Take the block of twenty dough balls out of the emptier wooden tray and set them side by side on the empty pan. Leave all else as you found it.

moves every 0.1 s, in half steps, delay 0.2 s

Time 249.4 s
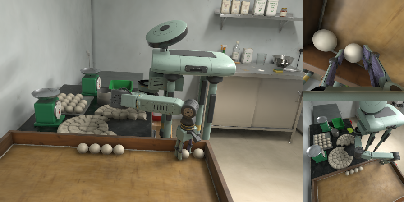C521 R551670521500599512416507446049e469617552

hold
hold
hold
hold
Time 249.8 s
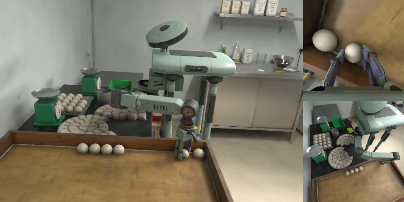C521 R550670521500599512416507446045e469617552

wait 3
R500468500
R497434498
R487402497e503466512
R471394495e495462519
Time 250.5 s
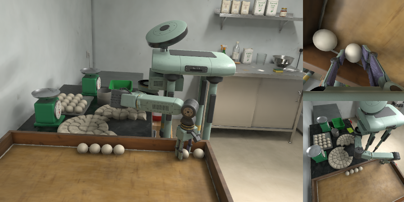C521 R550666521500599512416507446045e470614553

R433410488500504500500
R395436481500510500500
R369462478500522500500
R361480479502532501500
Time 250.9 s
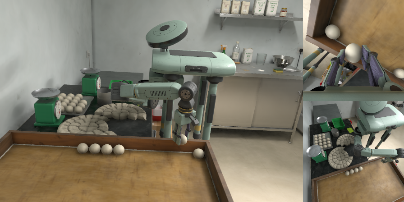C521 R541646519500599512415507448045e464608559

R361494482502540501500
R362500485500546500500
R364502495500550500500
R358502505500552503500e426508574
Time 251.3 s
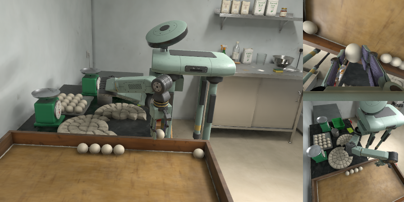C521 R512642516504599512405507469045e447608571

R364502527500550503500
R363504547502552501500
R374502566500552500500
R384500576500550500500
